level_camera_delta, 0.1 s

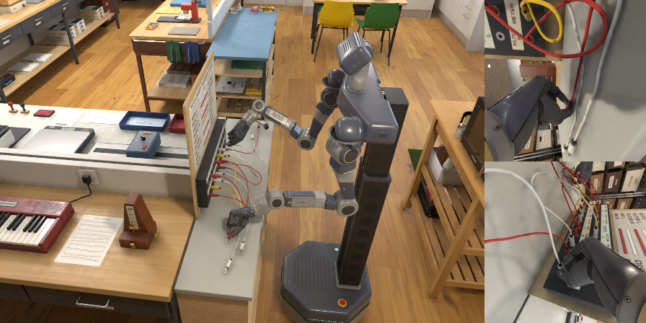R -71 1118 1611, -70 71 9, -12 0 -99, 0, tips 16 35 124, 17 57 125, 6 44 64, -10 41 57, -22 40 52. L -52 1208 1081, -42 70 -58, 88 13 -46, 1, tips 14 -36 124, 16 -58 126, 7 -45 63, -10 -43 56, -22 -42 51. Base. Camera 1222, 0 61 79, 100 1 0

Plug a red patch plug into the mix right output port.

R490500503500501501499t503529487i505469484m500500498r500500500l500501499 L500505500500500499499t509480493i504519492m500500501r500500500l501501500 B500500500
